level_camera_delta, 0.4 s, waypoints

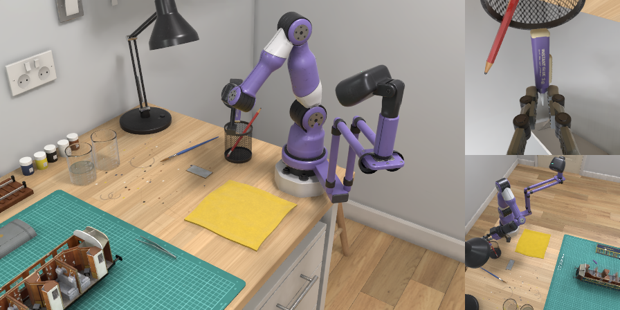R 20 629 1335, 10 45 89, -99 0 11, 11. Camera 807, 0 52 85, 100 0 0

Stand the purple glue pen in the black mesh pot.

R499519488508501499497
